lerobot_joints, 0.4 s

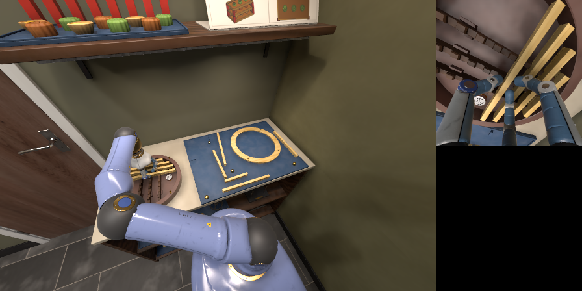R joints -72 69 -75 76 65 82 5, 516 320 896, 0 0 -100, 100 -10 0, 22, tips 0 -21 146, 15 10 146, -16 10 145. Torso joints 506. Base. Camera 15 124 1531, 65 -23 -73, -33 -94 0
{"j1.pos": -71.5, "j2.pos": 68.8, "j3.pos": -75.4, "j4.pos": 76.4, "j5.pos": 65.5, "j6.pos": 81.8, "j7.pos": 5.2, "grip.pos": 16, "thumb_x.pos": 0.0, "thumb_y.pos": -21.2, "thumb_z.pos": 146.3, "index_x.pos": 14.9, "index_y.pos": 9.9, "index_z.pos": 145.6, "middle_x.pos": -15.7, "middle_y.pos": 10.1, "middle_z.pos": 145.4, "t1.pos": 506.0, "forward.pos": 0.0, "left.pos": 0.0, "turn_left.pos": 0.0}

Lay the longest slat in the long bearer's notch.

{"j1.pos": -71.7, "j2.pos": 68.7, "j3.pos": -76.6, "j4.pos": 76.2, "j5.pos": 65.7, "j6.pos": 82.9, "j7.pos": 5.1, "grip.pos": 18, "thumb_x.pos": 0.0, "thumb_y.pos": -21.2, "thumb_z.pos": 145.9, "index_x.pos": 18.3, "index_y.pos": 10.9, "index_z.pos": 146.7, "middle_x.pos": -17.7, "middle_y.pos": 10.2, "middle_z.pos": 146.4, "t1.pos": 507.0, "forward.pos": 0.0, "left.pos": 0.1, "turn_left.pos": 0.0}
